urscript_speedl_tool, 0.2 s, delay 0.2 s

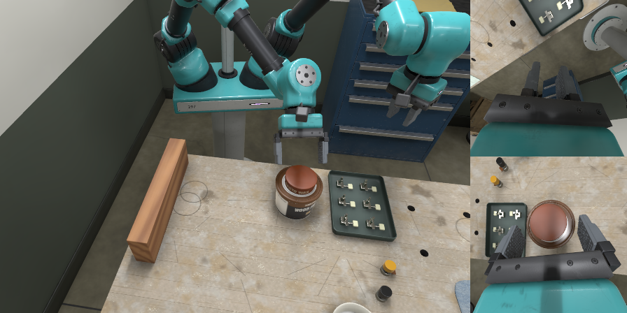R 160 540 511, 3 70 -71, -100 0 -4, 94. L 393 457 577, 1 100 0, -64 1 77, 30. Camera 694, 1 72 69, 100 -1 0

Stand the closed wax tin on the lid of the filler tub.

speedl(in_tool([0.016, 0.138, -0.125, 0.00, 0.00, 0.00]), a=5) # right
rq_move(1) # right
speedl(in_tool([0.000, 0.000, 0.000, 0.00, 0.00, 0.00]), a=5) # left
rq_move(173) # left
